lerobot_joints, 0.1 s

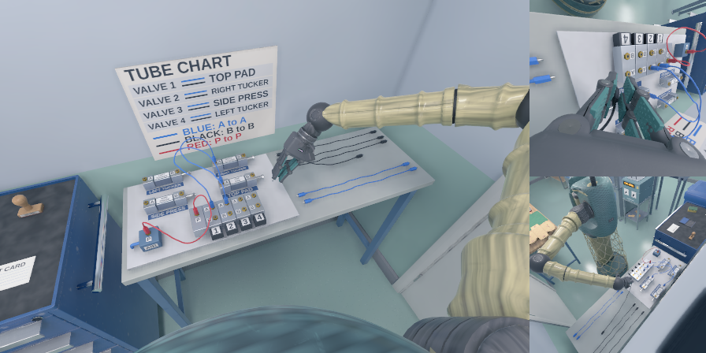R joints 104 61 55 106 -52 -51 42, 682 -258 140, -7 57 -82, 34 78 52, 14. Torso joints 770. Base. Head -18 47. Camera 126 -26 769, 65 -21 -73, -31 -95 0
{"j1.pos": 104.2, "j2.pos": 60.8, "j3.pos": 55.5, "j4.pos": 105.5, "j5.pos": -52.0, "j6.pos": -51.0, "j7.pos": 41.6, "grip.pos": 12, "t1.pos": 770.4, "forward.pos": 0.0, "left.pos": 0.0, "turn_left.pos": 0.0, "pan.pos": -18.0, "tilt.pos": 47.0}

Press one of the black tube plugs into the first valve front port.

{"j1.pos": 111.3, "j2.pos": 56.8, "j3.pos": 49.8, "j4.pos": 115.4, "j5.pos": -69.1, "j6.pos": -45.1, "j7.pos": 54.6, "grip.pos": 0, "t1.pos": 765.3, "forward.pos": 0.0, "left.pos": 0.0, "turn_left.pos": 0.0, "pan.pos": -18.0, "tilt.pos": 47.0}
